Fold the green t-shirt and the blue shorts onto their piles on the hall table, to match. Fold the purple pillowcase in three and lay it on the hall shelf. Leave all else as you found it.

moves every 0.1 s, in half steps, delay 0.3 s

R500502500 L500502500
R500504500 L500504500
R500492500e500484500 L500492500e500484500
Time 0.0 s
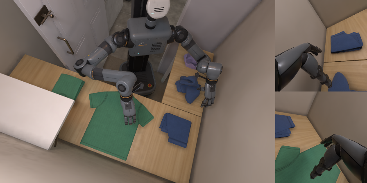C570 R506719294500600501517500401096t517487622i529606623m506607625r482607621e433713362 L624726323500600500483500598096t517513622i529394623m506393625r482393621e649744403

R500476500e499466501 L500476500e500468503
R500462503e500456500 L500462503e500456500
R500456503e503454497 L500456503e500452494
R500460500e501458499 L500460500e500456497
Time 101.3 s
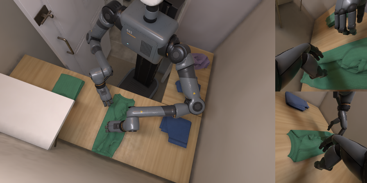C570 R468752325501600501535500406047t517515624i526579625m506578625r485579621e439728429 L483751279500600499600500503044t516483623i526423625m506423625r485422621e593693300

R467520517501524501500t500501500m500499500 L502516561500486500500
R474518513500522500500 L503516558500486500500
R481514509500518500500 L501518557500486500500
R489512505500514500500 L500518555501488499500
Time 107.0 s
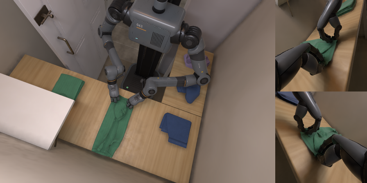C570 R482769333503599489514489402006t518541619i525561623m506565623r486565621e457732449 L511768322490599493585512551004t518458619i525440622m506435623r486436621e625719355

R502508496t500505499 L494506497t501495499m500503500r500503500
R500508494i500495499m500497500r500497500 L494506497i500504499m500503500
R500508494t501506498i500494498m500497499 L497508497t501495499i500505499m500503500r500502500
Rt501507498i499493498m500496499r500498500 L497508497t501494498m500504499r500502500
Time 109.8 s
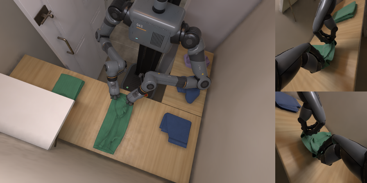C570 R482748331498600495514495401000t518542621i525558624m506558624r487553621e454731439 L509747322498600493586505551000t517455621i524446623m506442624r487447621e620714345

R493458481504500499500 L495458483504500499500
R493460481504500499500 L495462483504500499500
R495466486504500499500 L496468484504500499500
R495480489 L499482487
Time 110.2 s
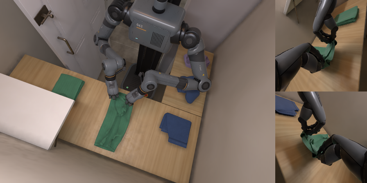C570 R481737328499600498514498401000t518542621i525558624m506558624r487553621e452731430 L508736318500600496586502551000t517455621i524446623m506442624r487447621e618710339

R496490493501500499500 L500492492
L499498496
R500504500
hold
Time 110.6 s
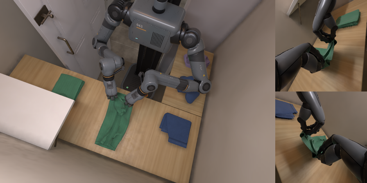C570 R480729325500600500514500401000t518542621i525558624m506558624r487553621e450729421 L507729316501600499586500551000t517455621i524446623m506442624r487447621e615707335

hold
hold
hold
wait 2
B506500499
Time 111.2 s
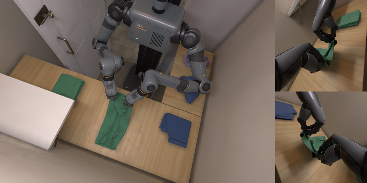C570 R480728325501600500514500401000t518542621i525558624m506558624r487553621e450729420 L507728315501600499586500551000t517455621i524446623m506442624r487447621e615706335

B520500499
B534500499
L498514489503500500500 B542500498
B539500497
B526500497
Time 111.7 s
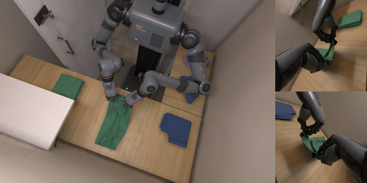C570 R479727321500600500515500401000t518542621i525558624m506558624r487553621e449729416 L506727311500600498586501551000t517455621i524446623m506442624r487447621e614706332

B510500498
hold
hold
hold
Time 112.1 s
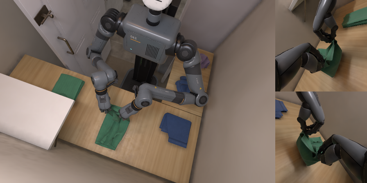C570 R471729305501600501514501401000t518542621i525558624m506558624r487553621e443729402 L499729295500600500586499551000t517455621i524446623m506442624r487447621e608706317

L496506490
hold
hold
hold
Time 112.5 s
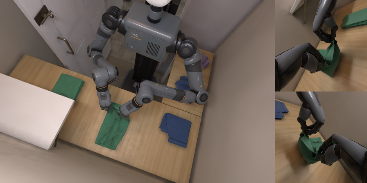C570 R472728307501600500514500401000t518542621i525558624m506558624r487553621e443729402 L500728297500600499586500551000t517455621i524446623m506442624r487447621e608706317

hold
hold
R499504496 L500504497
hold
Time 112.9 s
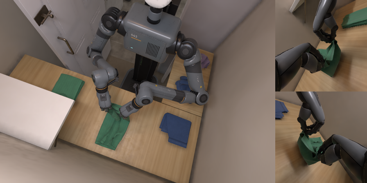C570 R473728307501600500514500401000t518542621i525558624m506558624r487553621e443729402 L500728297500600499586500551000t517455621i524446623m506442624r487447621e608706317

hold
hold
hold
R496514490501500499500 L495514489501500499500
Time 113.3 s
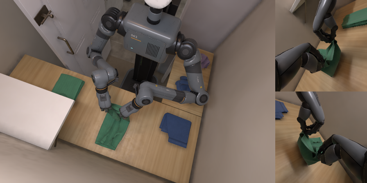C570 R473727307501600501514500401000t518542621i525558624m506558624r487553621e443728401 L500727297500600500586500551000t517455621i524446623m506442624r487447621e608706317

R492518480504502499500 L492518477504500499500
R488526464507502499500 L488526461509502497500
R485534449511504498500 L485532449511502498500
R481540436513506496500 L481538439511502498500
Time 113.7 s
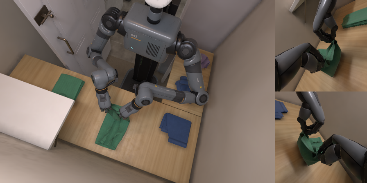C570 R472728306501600501514501401000t518542621i525558624m506558624r487553621e443728401 L499728296501600500586499551000t517455621i524446623m506442624r487447621e607706316

R479544431513504496500t501511496 L479542431513502496500
R478544430513504496500 L477544431514502495500
R478544430513506496500 L477544431513502496500
R478544436511504495500 L476544437511502498500
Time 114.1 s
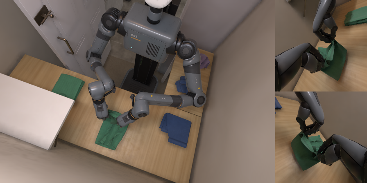C570 R468734294504599510511510401000t518542621i524558624m506557624r487553621e443726392 L496734284504600509587492549000t517455621i524446623m506442624r487447621e602705313

R482544446510502496500 L480542444511502498500
R484542454509502497500 L484540454510500496500
R487542457509502497500 L484540463509500497500
R487544460509502497500 L484544463509500497500
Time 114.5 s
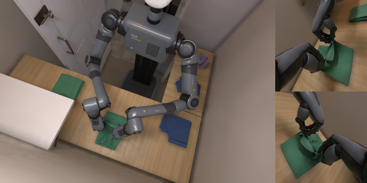C570 R464742280508597521509520402000t518542621i524558624m506557624r487553621e445721379 L491742270507598520587484546000t517455621i524446623m506442624r487447621e591703309

R486546461507500496500 L486546461509500497500
R487546463507500496500 L488544461509500497500
R490544466509500497500 L488542464507498496500
R490540471507500499500 L490538469506498497500
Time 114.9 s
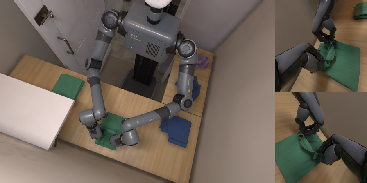C570 R461750271510595529508528404000t518542621i524558624m506557624r487553621e447715369 L487750261510596528587478544000t517455621i524446623m506442624r487447621e581701307

R491534476504500499500 L492534474504500499500
R492526483i499491497 L495526483
R496518490500500500500 L496518490501500499500
L499512496
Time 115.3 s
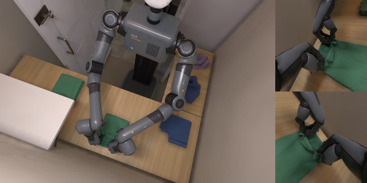C570 R458758264513593535509534406000t518542621i524558624m506557624r487553621e451708360 L485757254512593534586473543000t517455621i524446623m506442624r487447621e568699306

Rr500499500
hold
hold
R499508499t501509497i499492497m500496499 Lt501494498i500504499m500504499
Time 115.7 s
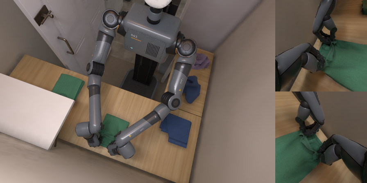C570 R458760262513593535510534407000t517542621i524558624m506557624r487553621e453705356 L484760252513593535586472543000t517455621i524446623m506442624r487447621e562697307

R499508496499502501500 L499508499499498501500t501495498i500503499m500503499
R500508494497504503500t500504498i500495498m500498499r500503500 L499508496496498501500t501499500i500501500m500501500r500497500
R500508494496504501500t500497501i500500499m500501500r499506500 L499508496493498501500t500506502i500497501m500499500r499494500
R497508494494504503500t499486502i501508500m500509500r499514500 L497510494493498501500t500516502i501489501m500492500r499487500
R496508493493504504500t499491502i500504501m500504500r499506500 L497510491493498501500t500511502i500495501m500497500r500495500
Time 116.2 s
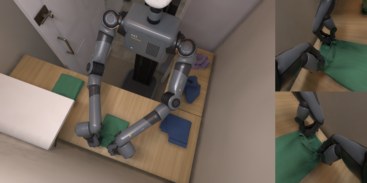C570 R457760261513593534508534406000t517542622i524558624m506557624r487553621e453705356 L484760251512593534586473544000t517456621i524446623m506443624r487447621e563697307

R497508491491504505500t500488501i501508501m500507500r499508500 L496508490491498503500t500511501i501492500m500494500r499493500
R496508490491504505500t500496500i500502500m500502500r500502500 L497508491490498504500t500504500i500497500m500498500r500498500
R496508490490504504500t500493500i501507500m500507500r499507500 L497508491491498503500t500508500i501492500m500492500r499492500
R497508491490502504500t500490500i501510500m500510500r499510500 L497508491491498503500t500511500i501490500m500489500r499489500
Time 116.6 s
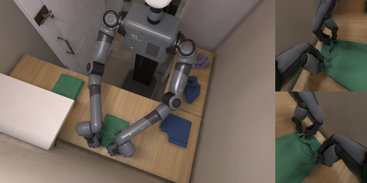C570 R457760260512594531505530405014t517532623i525563624m506563624r486563621e453706357 L484760250511595530585476546013t517467623i525438624m506438624r486438621e564698307

R496510490490502504500t500491500 L496508490489500502500
R495510489489502505500 L496510490487500504500
R498510486486500505500 L496510487486500505500
R498510486486500505500 L496508484486500505500
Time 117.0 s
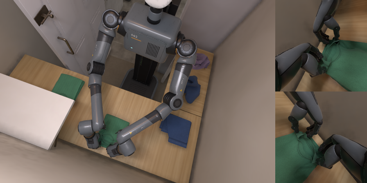C570 R456760257509597523502523403030t517524623i526570625m506570624r485570621e453708359 L483760247508597523585481549029t517476623i526430624m506430624r485430621e566699307

R498508486486500505500 L495508486486500505500
R498508489486500505500 L495510489486500505500
R499510493490500504500 L497510491490500504500
R500508494493500501500 L499508496494500503500
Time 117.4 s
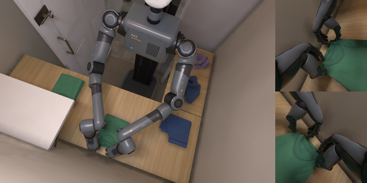C570 R455761253505599513500513401040t517518623i526575625m506575624r485575621e453710361 L482760244505599512586490550040t517482623i526425624m506425624r485425621e568701308

L499506499496500501500
L500508500
hold
hold
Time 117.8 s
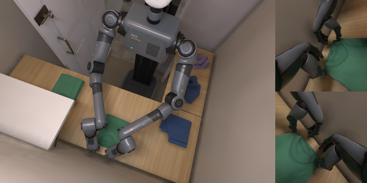C570 R455761251503600506500506400040t517518623i526575625m506575624r485576621e452711362 L481761242502600505586495551040t517482623i526425624m506425624r485425621e569702308

R500510503t500499500i500501500m500501500r500501500 Lt500501500i500498500m500499500r500499500
R500510506503498500500t500497500i500503500m500503500r500503500 L500508503503500500500t500503500i500496500m500497500r500497500
R500510508504498499500t500495500i500504500m500505500r500504500 L500510506504498499500t500505500i500495500m500495500r500496500
R501508510506498497500t500497500i500502500m500502500r500502500 L498510507506498497500t500503500i500498500m500497500
R502510511507498496500t500494500i501506500m500506500r499506500 L498510510507498496500t500506500i501494500m500494500r499494500
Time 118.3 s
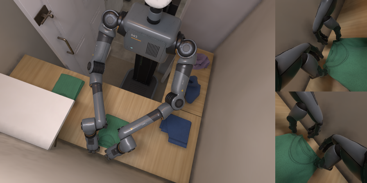C570 R455761252503600506500506400041t517518623i526576625m506576624r485576621e452712363 L481761242502600505586496551041t517482623i526424624m506424624r485424621e569702308

R502510514507498496500t500498500i500502500m500502500r500502500 L497510511509498497500t500502500i500498500m500498500r500497500
R501512513507498499500t500493500i501507500m500507500r499507500 L498512510507498499500t500507500i501493500m500493500r499493500
R501514513507496499500t500498500i500502500m500502500r500502500 L498512507506498497500t500502500i500498500m500498500r500498500
R501514510t500493500i501506500m500506500r499506500 L500512506506498497500t500507500i501494500m500494500r499494500
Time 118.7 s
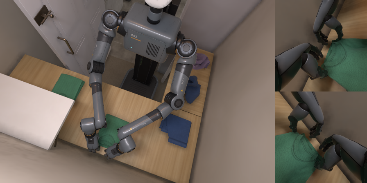C570 R455762254504599510502510400050t517514623i527580625m506580624r484580621e452712363 L481761244504600509585492552050t517486623i527420624m506420624r484420621e568702308

R501514507503500497500 L498514504
R501516504 L500516503t500504500
R501518501 L501520501
R500520500i500501500 L501522499
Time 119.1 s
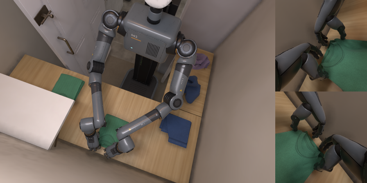C570 R455763256505599514504514401061t516508623i527585625m506585625r484585621e451712363 L480762245505599514584488553061t517492623i527415624m506414624r484414621e566701308

R500522500 L500524500
R500524500 L499524499
R500524500 L500524500
R500520500 L499518501
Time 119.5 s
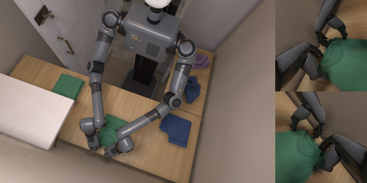C570 R455765257506599515504515401068t516504623i527588625m506589624r484589621e452712363 L480765246505599514584488553068t517495623i527411624m506411624r484411621e565702309

R500514500 L500516500
hold
R499512499501500501500t501503500i500498500m500498500r500498500 Lt500497500i500502500m500502500r500503500
R500512500t501508500i500496500r501494500 L501512501501498499500t500494500i500504500r501507500
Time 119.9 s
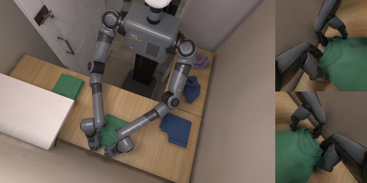C570 R455768257506599515504515401068t516504623i527588625m506589624r484589621e453712363 L480768246505599514584488553068t517496623i527411624m506411624r484411621e564703309

R500512503503500500500t501516500i499492500m500496500 L503512503t501488500i499507500m500503500
R500512506504500499500t501523498i499487499m500493499r500495500 L504512504503500497500t501480499i499512500m500506500r500505500
R500512506t501523497i499485499m500491499r500495500 Lt501476497i499514499m500509500r500504500
R498512504503500500500t501517497i499487499m500490499r501492500 L504510502504500499500t501480497i499514499m500510500r501506500
